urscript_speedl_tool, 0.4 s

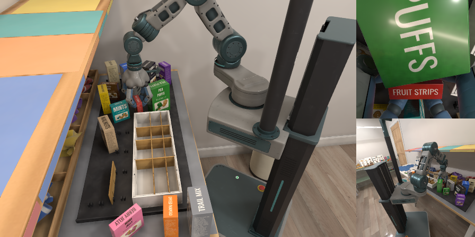R -182 619 911, -4 100 -2, -41 -3 -91, 34, tips 0 -26 157, 27 0 156, 0 26 156, -27 0 157. Base. Camera 704, -1 62 79, 100 1 0

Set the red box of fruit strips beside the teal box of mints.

speedl(in_tool([0.000, 0.000, 0.000, 0.00, 0.00, 0.00]), a=5)
rq_move(170)
set_thumb([0.000, -0.032, 0.001])
set_index([0.029, 0.000, 0.006])
set_middle([0.000, 0.030, 0.006])
set_ring([-0.027, 0.000, 0.003])
set_base([0.000, 0.000, 0.000])
